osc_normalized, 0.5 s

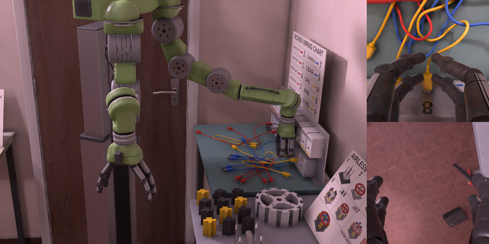R 296 -618 265, 0 0 -100, 100 7 0, 126, tips 18 -74 147, 18 74 147, -18 74 147, -18 -74 147. L 605 247 49, -1 -1 -100, -43 90 0, 7, tips 18 12 146, 18 -11 147, -18 -13 147, -18 13 147. Base. Camera 847 -1629 918, -33 87 -37, 93 36 1

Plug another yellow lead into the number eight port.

[0.000, 0.000, 0.000, 0.000, 0.000, 0.000, -1.00, 0.000, 0.000, 0.000, 0.000, 0.000, 0.000, 0.000, 0.000, 0.000, 0.000, 0.000, 0.000, 0.008, 0.004, 0.016, 0.013, -0.013, -0.004, 0.88, 0.000, 0.000, 0.000, 0.000, 0.000, 0.000, 0.000, 0.003, -0.006, 0.000, -0.013, -0.006, 0.000, 0.000, 0.000]
